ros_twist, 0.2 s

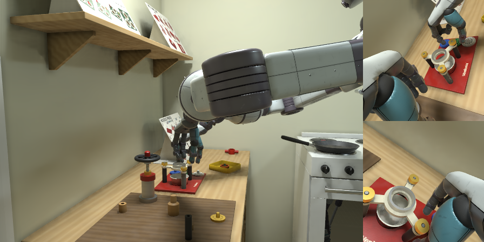R 755 -198 112, -1 1 -100, 99 13 -1, 33, tips 21 21 153, 21 95 155, 9 54 93. L 677 48 189, 0 0 -100, -80 60 0, 49, tips 21 -23 153, 30 -93 155, 6 -93 154. Base. Camera 281 1089 457, 37 -92 -12, -93 -37 -1

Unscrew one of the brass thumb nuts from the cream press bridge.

right_twist: {linear: {x: 0.000, y: 0.000, z: 0.000}, angular: {x: 0.00, y: 0.00, z: 0.00}}
right_gripper: {position: 0.032}
right_thumb: {thumb_x: -0.001, thumb_y: 0.007, thumb_z: 0.000}
right_index: {index_x: 0.000, index_y: -0.008, index_z: 0.000}
right_middle: {middle_x: 0.000, middle_y: 0.000, middle_z: 0.000}
left_twist: {linear: {x: 0.000, y: 0.000, z: 0.000}, angular: {x: 0.00, y: 0.00, z: 0.00}}
left_gripper: {position: 0.049}
left_thumb: {thumb_x: 0.000, thumb_y: 0.000, thumb_z: 0.000}
left_index: {index_x: 0.000, index_y: 0.000, index_z: 0.000}
left_middle: {middle_x: 0.000, middle_y: 0.000, middle_z: 0.000}
cmd_vel: {linear: {x: 0.000, y: 0.000}, angular: {z: 0.00}}
